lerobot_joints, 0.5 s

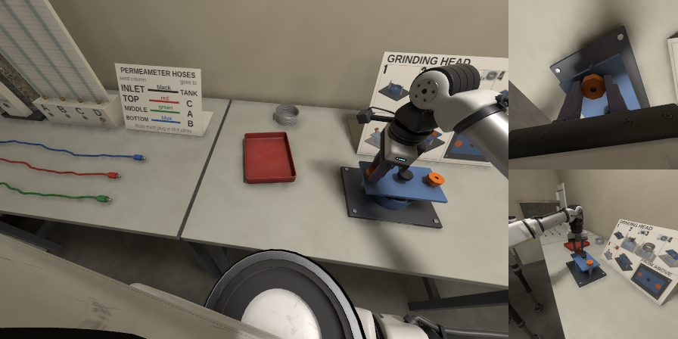R joints 85 100 -75 116 106 -99 -51, 620 -181 99, 0 0 -100, 100 -9 0, 32. Torso joints 504. Base. Camera 242 22 489, 59 18 -78, 29 -96 0
{"j1.pos": 84.9, "j2.pos": 100.0, "j3.pos": -74.7, "j4.pos": 115.8, "j5.pos": 105.8, "j6.pos": -98.9, "j7.pos": -51.0, "grip.pos": 29, "t1.pos": 504.5, "forward.pos": 0.0, "left.pos": 0.0, "turn_left.pos": 0.0}

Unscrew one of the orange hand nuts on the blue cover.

{"j1.pos": 84.6, "j2.pos": 99.9, "j3.pos": -74.9, "j4.pos": 115.5, "j5.pos": 105.8, "j6.pos": -99.0, "j7.pos": -116.9, "grip.pos": 0, "t1.pos": 505.1, "forward.pos": 0.0, "left.pos": -0.2, "turn_left.pos": 0.0}
